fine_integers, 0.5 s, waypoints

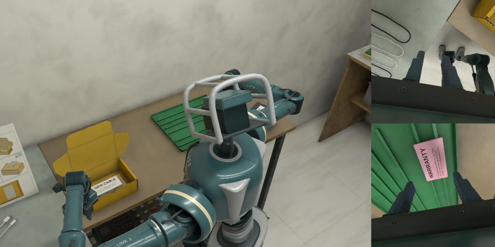R 271 -534 89, 11 21 -97, -89 45 0, 70. L 393 287 133, 0 0 -100, -12 -99 0, 32. Base. Camera -241 811 1274, 34 -67 -66, -87 -49 5
27104,-53390,8878,-15336,24968,1866,7025,39330,28740,13312,-31326,1963,-5,3201,0,0,0

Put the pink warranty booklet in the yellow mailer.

27226,-52949,4684,-16363,26428,288,7672,39330,28737,13299,-31326,1966,-1,3201,-9,-4,-2
